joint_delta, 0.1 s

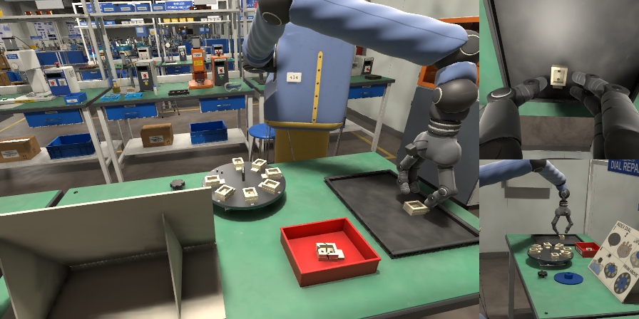R joints 112 -13 -111 80 -67 25 -19, 691 333 63, 0 0 -100, -92 -40 0, 44, tips 0 -34 176, 15 33 178, -15 33 178. Torso joints 552. Camera 1352 16 473, -86 -24 -46, -25 97 -4

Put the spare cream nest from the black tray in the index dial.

R494501497500500494510503t500498500i500502500m500502500
